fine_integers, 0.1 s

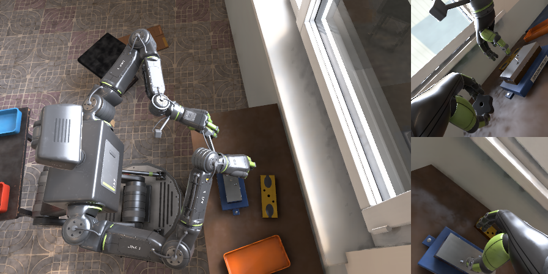R 549 -11 112, -1 1 -100, 99 13 -1, 65, tips 15 7 124, 24 87 125, 6 87 125, -10 40 66, -22 39 59. L 454 141 96, 48 -8 -87, -81 34 -48, 36, tips 15 -21 124, 24 -75 126, 6 -69 125, -10 -43 56, -22 -42 51. Base. Camera 504 -333 1158, -6 40 -92, 100 -2 -7
54921,-1076,11226,-20629,-23467,31,6466,1499,719,12417,2407,8676,12499,631,8695,12514,-1035,3996,6597,-2163,3860,5930,45449,14077,9603,-15504,22553,-4968,3554,1525,-2131,12414,2400,-7457,12563,586,-6914,12493,-1002,-4334,5570,-2187,-4214,5062,0,0,0

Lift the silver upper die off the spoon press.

54058,-2188,11070,-20622,-23453,59,6506,1498,681,12480,2400,8629,12534,626,8733,12473,-1042,4000,6616,-2135,3861,5929,45439,14072,9627,-15504,22550,-4972,2043,1685,-4237,11892,2124,-6026,12264,667,-6134,12202,-1014,-4361,5553,-2150,-4214,5060,-3,0,0
